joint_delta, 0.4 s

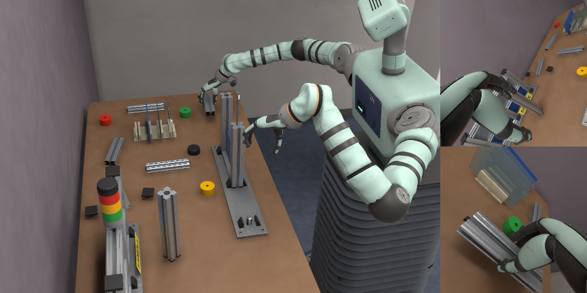R joints 23 75 -23 67 95 -45 7, 511 -600 60, 0 0 -100, 99 -12 0, 34, tips 12 20 107, 20 66 108, 2 67 109. L joints 67 67 -18 116 110 -106 63, 501 204 392, 12 -5 -99, -88 46 -13, 59, tips 6 -4 104, 18 -75 105, 3 -76 105. Torso joints 219. Base. Camera 805 1224 1142, -15 -80 -58, -98 18 0

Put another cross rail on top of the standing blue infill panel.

R609531454623415388734485t501530492i499486498m501485496 L499500500501500500500501i500499500m500500500 B500500500
